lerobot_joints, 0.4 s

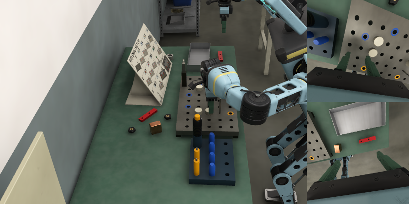R joints 144 78 -93 117 -74 108 -139, 389 -403 235, 0 1 -100, -1 -100 -1, 110. L joints 124 46 -92 113 96 -90 71, 465 200 124, 0 -1 -100, 8 -100 1, 45. Torso joints 405. Base. Camera 493 1579 1165, 13 -80 -59, -99 -11 -7
{"right_j1.pos": 144.0, "right_j2.pos": 78.2, "right_j3.pos": -93.2, "right_j4.pos": 116.5, "right_j5.pos": -73.8, "right_j6.pos": 108.0, "right_j7.pos": -138.7, "right_grip.pos": 100, "left_j1.pos": 123.9, "left_j2.pos": 46.1, "left_j3.pos": -92.4, "left_j4.pos": 112.6, "left_j5.pos": 95.7, "left_j6.pos": -90.3, "left_j7.pos": 71.0, "left_grip.pos": 41, "t1.pos": 404.6, "forward.pos": 0.0, "left.pos": 0.0, "turn_left.pos": 0.0}

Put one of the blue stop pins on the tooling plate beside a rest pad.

{"right_j1.pos": 143.6, "right_j2.pos": 78.2, "right_j3.pos": -93.5, "right_j4.pos": 116.6, "right_j5.pos": -74.0, "right_j6.pos": 107.7, "right_j7.pos": -138.8, "right_grip.pos": 100, "left_j1.pos": 124.6, "left_j2.pos": 59.1, "left_j3.pos": -91.1, "left_j4.pos": 113.6, "left_j5.pos": 96.4, "left_j6.pos": -93.6, "left_j7.pos": 65.5, "left_grip.pos": 41, "t1.pos": 407.2, "forward.pos": 0.0, "left.pos": -0.1, "turn_left.pos": 0.0}
